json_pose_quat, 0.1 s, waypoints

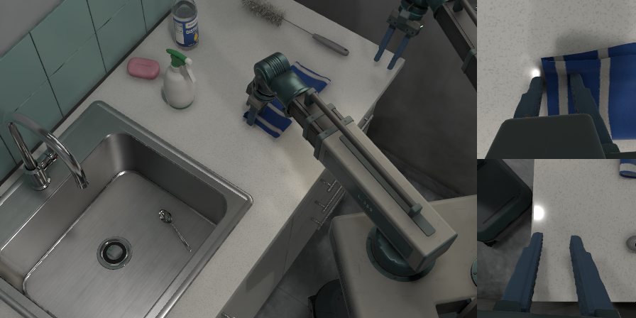R 600 37 957, -35 40 -85, 75 67 1, 30. L 507 399 925, 14 11 -98, 66 -75 1, 31. Camera -434 613 2436, 48 -9 -87, -17 -99 1
{"right": {"position": [0.600, 0.037, 0.957], "rotation": [0.249, -0.392, -0.878, -0.114], "gripper": 0.030}, "left": {"position": [0.507, 0.399, 0.925], "rotation": [0.028, -0.932, -0.351, -0.083], "gripper": 0.031}}

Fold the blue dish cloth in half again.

{"right": {"rotation": [0.252, -0.392, -0.877, -0.114]}, "left": {"position": [0.508, 0.397, 0.924], "rotation": [0.016, -0.933, -0.351, -0.080], "gripper": 0.022}}
